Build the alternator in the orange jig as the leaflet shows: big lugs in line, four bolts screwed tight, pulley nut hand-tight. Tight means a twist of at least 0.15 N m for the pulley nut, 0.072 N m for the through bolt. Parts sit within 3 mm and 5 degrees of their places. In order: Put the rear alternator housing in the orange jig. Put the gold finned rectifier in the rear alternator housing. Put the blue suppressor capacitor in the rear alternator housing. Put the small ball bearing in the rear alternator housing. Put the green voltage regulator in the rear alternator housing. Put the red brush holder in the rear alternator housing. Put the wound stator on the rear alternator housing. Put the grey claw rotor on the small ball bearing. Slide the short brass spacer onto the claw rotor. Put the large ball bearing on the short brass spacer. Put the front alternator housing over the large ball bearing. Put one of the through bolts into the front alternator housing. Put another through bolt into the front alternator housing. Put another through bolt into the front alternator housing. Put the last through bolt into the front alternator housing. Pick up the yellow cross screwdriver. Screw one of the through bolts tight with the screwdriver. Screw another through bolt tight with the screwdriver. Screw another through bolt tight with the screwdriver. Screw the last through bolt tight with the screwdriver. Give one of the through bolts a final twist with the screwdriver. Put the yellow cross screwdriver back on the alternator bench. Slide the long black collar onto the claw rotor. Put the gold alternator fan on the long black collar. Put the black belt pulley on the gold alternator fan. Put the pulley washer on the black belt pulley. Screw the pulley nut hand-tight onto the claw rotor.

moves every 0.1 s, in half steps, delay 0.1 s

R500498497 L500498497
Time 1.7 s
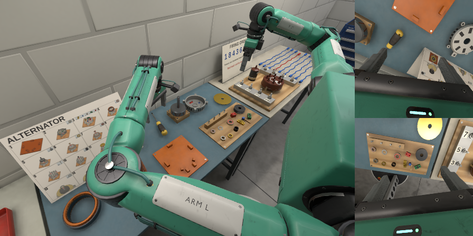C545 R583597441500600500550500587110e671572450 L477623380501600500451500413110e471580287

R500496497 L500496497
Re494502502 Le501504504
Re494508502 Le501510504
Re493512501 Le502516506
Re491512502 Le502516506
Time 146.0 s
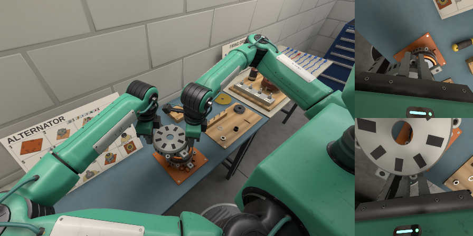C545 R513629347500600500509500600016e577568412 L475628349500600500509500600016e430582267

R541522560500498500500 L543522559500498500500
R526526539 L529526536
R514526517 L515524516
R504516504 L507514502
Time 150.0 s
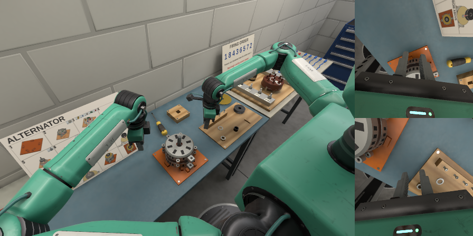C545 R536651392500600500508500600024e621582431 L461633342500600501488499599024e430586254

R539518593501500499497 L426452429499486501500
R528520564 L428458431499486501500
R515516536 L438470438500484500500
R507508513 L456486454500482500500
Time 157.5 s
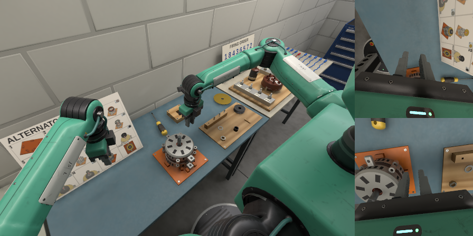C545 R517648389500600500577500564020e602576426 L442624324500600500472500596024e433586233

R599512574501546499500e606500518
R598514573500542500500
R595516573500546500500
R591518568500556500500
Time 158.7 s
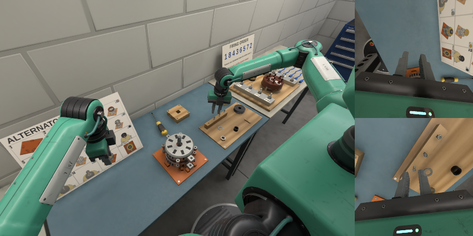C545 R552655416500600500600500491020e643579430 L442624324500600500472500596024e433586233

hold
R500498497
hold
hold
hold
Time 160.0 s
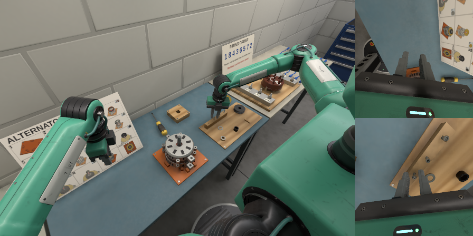C545 R552664417501600500600499491020e641584431 L442624324500600500472500596024e433586233

hold
hold
hold
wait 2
R501468499e504480499
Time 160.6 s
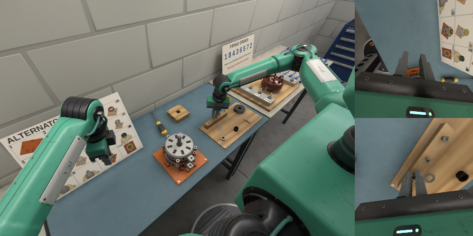C545 R552664417501600500600499491008e641584431 L442624324500600500472500596024e433586233

R499438496e502466496
R482422484
R462424470
R437440452
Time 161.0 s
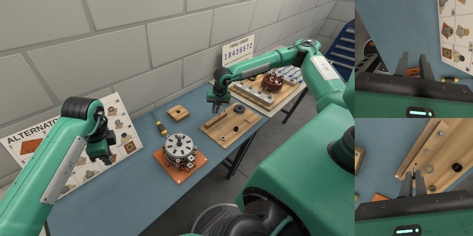C545 R549652414500600500600500491008e641578430 L442624324500600500472500596024e433587233

R419458436
R411468427e388478491
R408472427500498500500e387476484
R408476427e387484478
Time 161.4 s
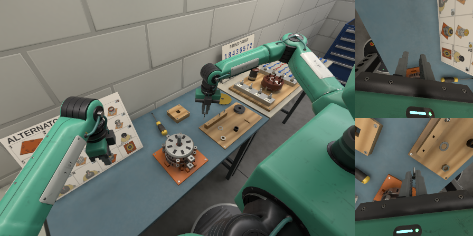C545 R529642399501600500600499492008e616571428 L442624324500600500472500596024e433586233

R410478426e389488471
R412480429
R418484435
R436494448500500500500
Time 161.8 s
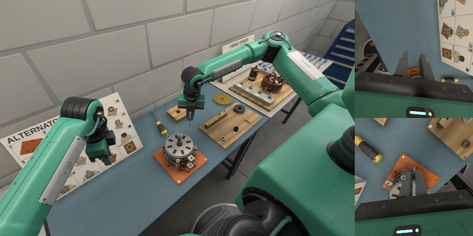C545 R512639385502600500600498492008e599569423 L442624324500600500472500596024e433587233

R460504467
R482504484
hold
hold
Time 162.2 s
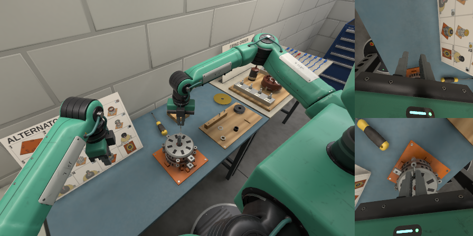C545 R503639379502600500600498492008e587569418 L442624324500600500472500596024e433587233

hold
hold
hold
hold
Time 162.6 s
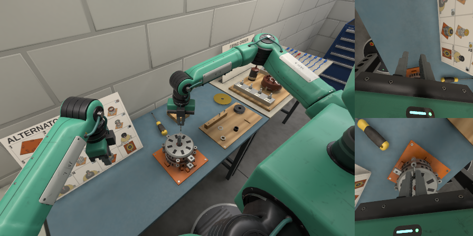C545 R503639379502600500600498492008e587569418 L442624324500600500472500596024e433587233

R506500500
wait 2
R503498500
hold
R503502500499500501500
R500510500497500503500
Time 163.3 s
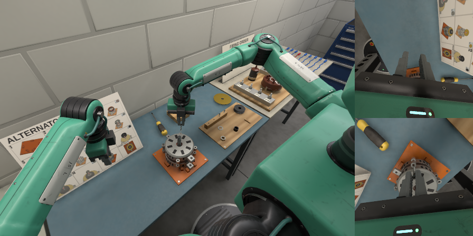C545 R504639379502600500600498492008e587569418 L442624324500600500472500596024e433587233

R500516500496500504500
R500518500
R503518500
R504518499
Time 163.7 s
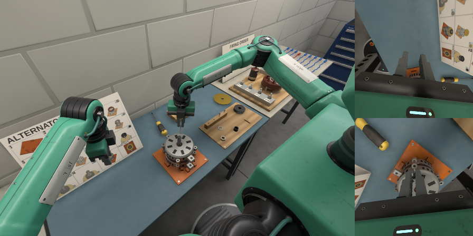C545 R503642379500600498600500492008e588572419 L442624324500600500472500596024e433587233

R504520499
R501526499
R501532499
R504536499
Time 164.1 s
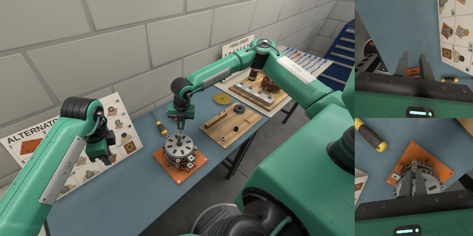C545 R503648379500600498600500492008e587576420 L442624324500600500472500596024e433587233

R504530499
R503518500e492506497
R501508499
hold
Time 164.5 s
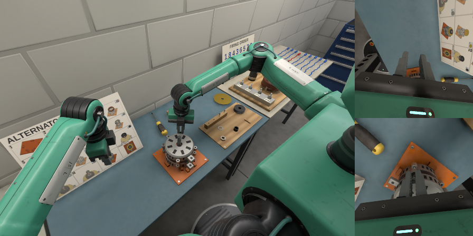C545 R503654379500600498600500492008e586578420 L442624324500600500472500596024e433586233

hold
hold
R501498499500500500510
R501498499500500500509
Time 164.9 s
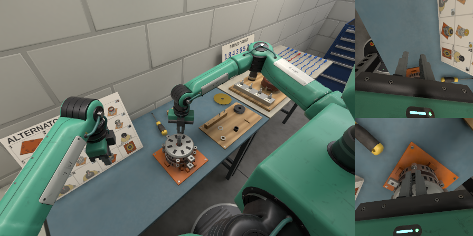C545 R503655379500600498600500492014e586578420 L442624324500600500472500596024e433586233

hold
hold
R507482502
R513456507
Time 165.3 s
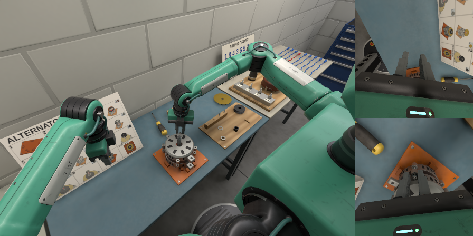C545 R503653379500600498600500492017e586577420 L442624324500600500472500596024e433586233

R533448523
R568464548501500501500
R595488567
R603502573e605496532
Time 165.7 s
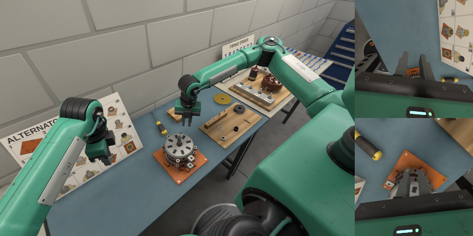C545 R513646386499600499600500492017e595573423 L442624324500600500472500596024e433586233

R602510571501500499503e606502526
R599510569e606508521
R598512567e609512515
R598514570e607514508
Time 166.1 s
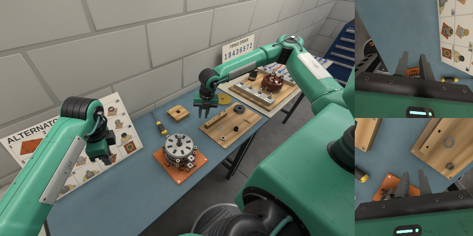C545 R537649404500600499600500492020e626574430 L442624324500600500472500596024e433586233

R598518570e607518502
R595518567503502500500e602518496
R581520555e582518493
R560520539e557514493
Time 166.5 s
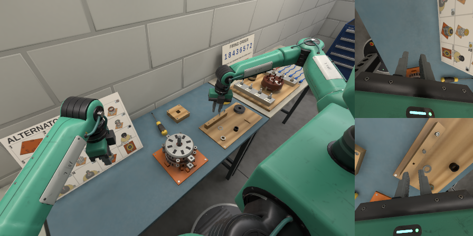C545 R556653418499600500600501491020e648578429 L442624324500600500472500596024e433586233

R533516523
hold
R503500500
hold
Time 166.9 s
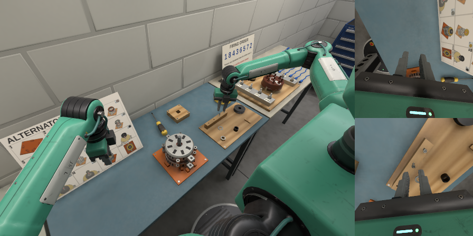C545 R561655421500600500600500491020e652579429 L442624324500600500472500596024e433587233

hold
R501520499
R501542499
R501544499
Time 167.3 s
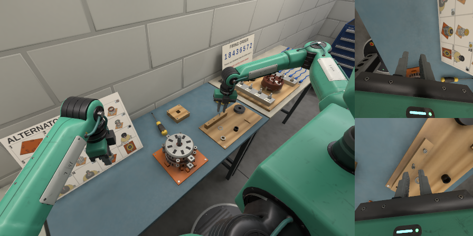C545 R561658421500600500600500491020e652580429 L442624324500600500472500596024e433587233

R501530499
R501516499
hold
hold
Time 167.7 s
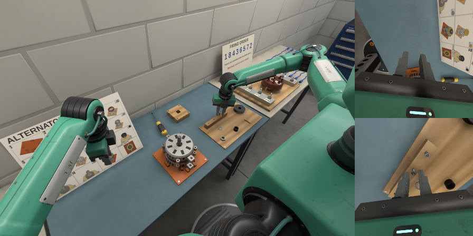C545 R561664421500600500600500491020e651583429 L442624324500600500472500596024e433587233

R501498499500500500480
hold
hold
hold
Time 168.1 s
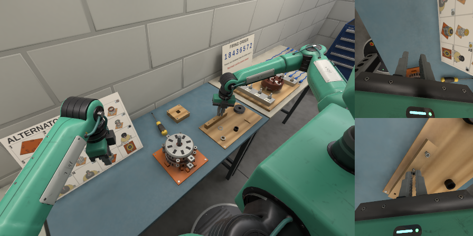C545 R560664421500600500600500491008e650583429 L442624324500600500472500596024e433587233

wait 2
R503468500
R501438499
R499414493e503462494
R493404484e494456494
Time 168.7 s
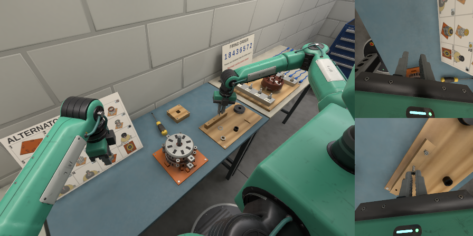C545 R560656421500600500600500491008e652579429 L442624324500600500472500596024e433586233

R477406464e475454497
R459420443e449456499
R445442425
R437460414
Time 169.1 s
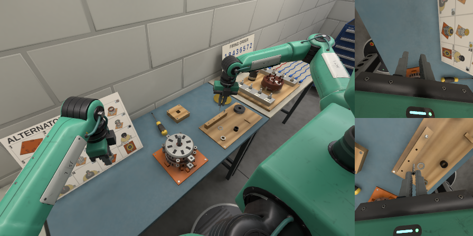C545 R554637412500600500600500491008e643569428 L442624324500600500472500596024e433587233

R434478408500498500500
R433490407e395478495
R431496405e391480488
R433498407e391484482
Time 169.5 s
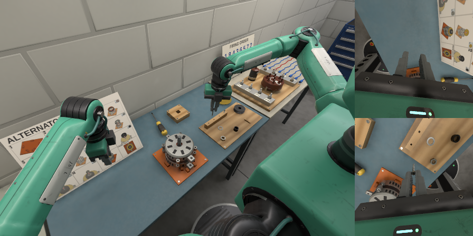C545 R539633392501600501600499492008e621564427 L442624324500600500472500596024e433586233

R434500405e392490477
R434498408e392494471
R434498408e393494464
R433498407e392496457
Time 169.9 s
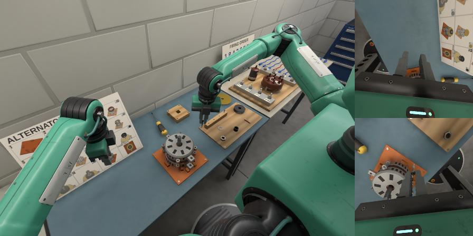C545 R525633375501600501600499492008e604562423 L442624324500600500472500596024e433587233

R433500407e398496451
R434504405
R435508410
R441514415
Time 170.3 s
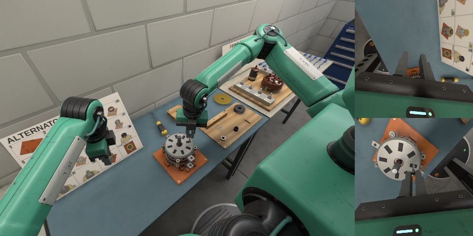C545 R510634355501600501600500492008e582560412 L442624324500600500472500596024e433586233

R457520438
R475522463
R492514486
R500504497500500500500
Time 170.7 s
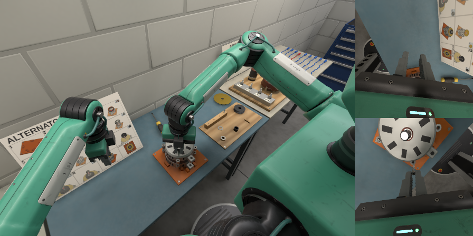C545 R500639340500600501600500492008e567564402 L442624324500600500472500596024e433586233

hold
hold
R504516499499500501500
R504532499
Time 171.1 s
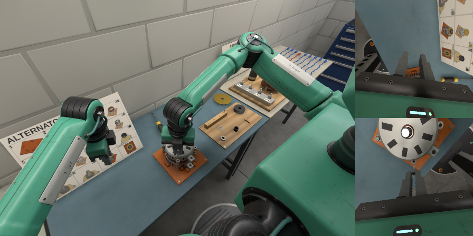C545 R500639340500600501600500492008e567564403 L442624324500600500472500596024e433586233

R503532500
R501522499 L503498500
R504524499
R504530499
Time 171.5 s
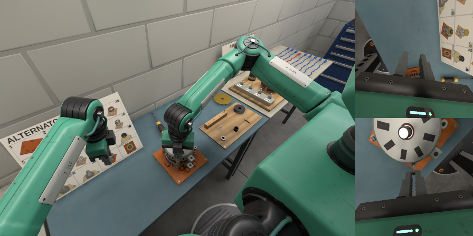C545 R500645340500600500600500492008e566567403 L442624324500600500472500596024e433586233

R503534500
R503534500e492514497
R503524500500502500500
R503512497
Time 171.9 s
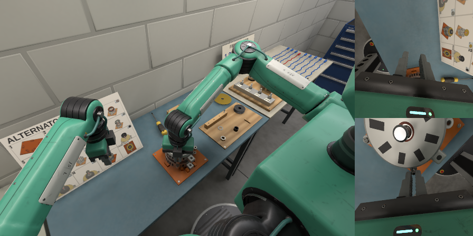C545 R500653340500600500600500492008e564571403 L442624324500600500472500596024e433586233

hold
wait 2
R504498499500500500510
R504498499500500500509
hold
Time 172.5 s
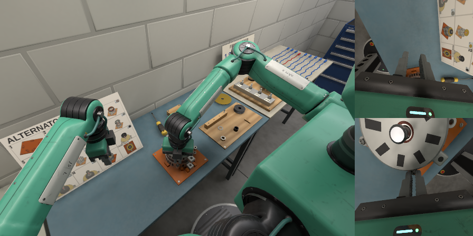C545 R500655340500600500600500491008e564571402 L442624324500600500472500596024e433586233

hold
hold
hold
R501486501500502500500
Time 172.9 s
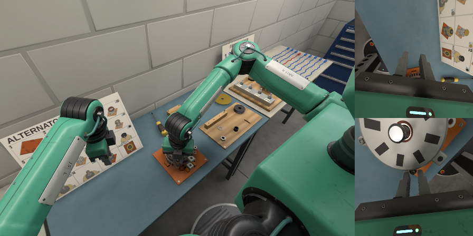C545 R500655340500600500600500491017e564571402 L442624324500600500472500596024e433586233

R504460502500508500500
R524450516500524500500
R559460541501542501500
R586478561500550500500
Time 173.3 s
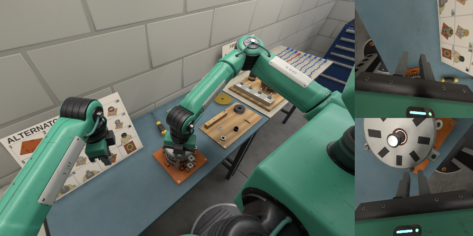C545 R505647344500600501597500474017e571565406 L442624324500600500472500596024e433586233

R598492570499542501500
R596500571500536500500e599484554
R598506573500536497500e602486549
R595508573500538497500e607492545
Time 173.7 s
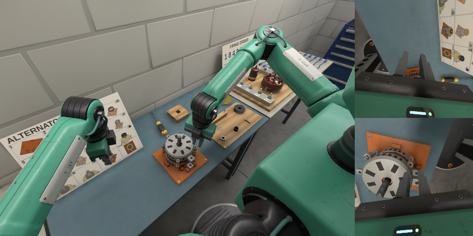C545 R525646360500600500584500447017e592561418 L442624324500600500472500596024e433586233

R592508578500542500500e614498541
R587508582500542500503e614506532
R582506588500544500500e618506525
R574508592501544499500
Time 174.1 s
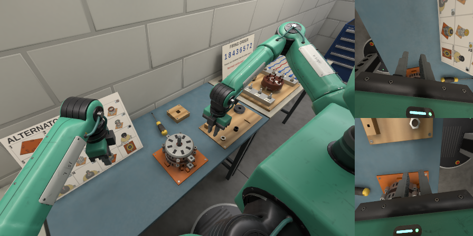C545 R542648375499600500567500426020e612561425 L442624324500600500472500596024e433586233

R570508596500544497500
R562508599499542499500
R556508604500542500500e599516499
R553508607501538499500e586514495
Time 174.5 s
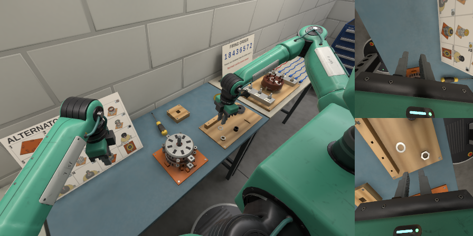C545 R556650397500600499539499408020e637564427 L442624324500600500472500596024e433587233

R552508609501532499500e577518493
R549512606501532499500e565520493
R547516604501538499500e554520493
R536518584501540499500
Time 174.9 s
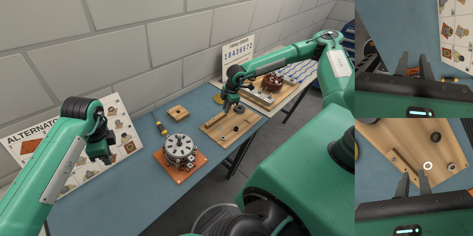C545 R567652420500600499514499401020e654568426 L442624324500600500472500596024e433586233

R522516549500536500500
R511510520501526501500
R504502504
R501498499501502499500
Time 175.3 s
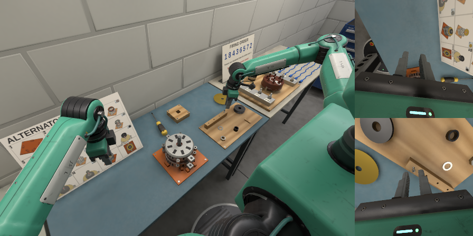C545 R571655430500600500491500400020e660571425 L442624324500600500472500596024e433587233

hold
hold
hold
R500522500
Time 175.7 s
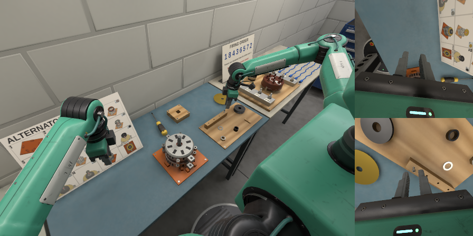C545 R571655430501600500491500400020e660571425 L442624324500600500472500596024e433587233

R501542501
R501544501
R501530499
R501516499
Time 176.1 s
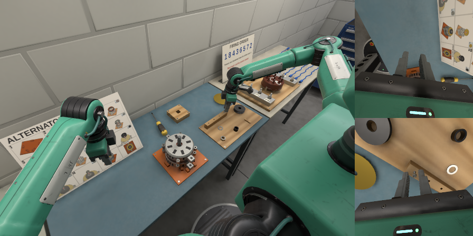C545 R571663430501600500491500400020e658574426 L442624324500600500472500596024e433587233

R501502499
hold
R501498499501500501480
hold
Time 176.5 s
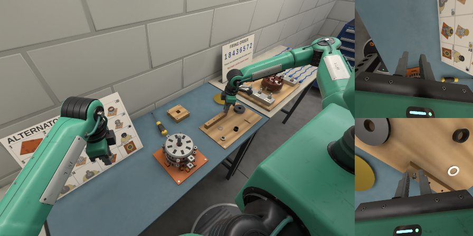C545 R571664430500600500491500400012e658575426 L442624324500600500472500596024e433587233

hold
hold
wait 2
R501468499e500486497
R500438494e504474493
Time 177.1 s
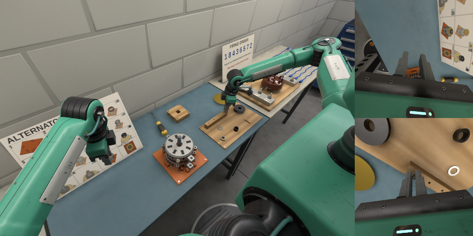C545 R571664430500600500491500400008e658575426 L442624324500600500472500596024e433587233

R486424477e496462493
R474430456
R455442433
R441460413
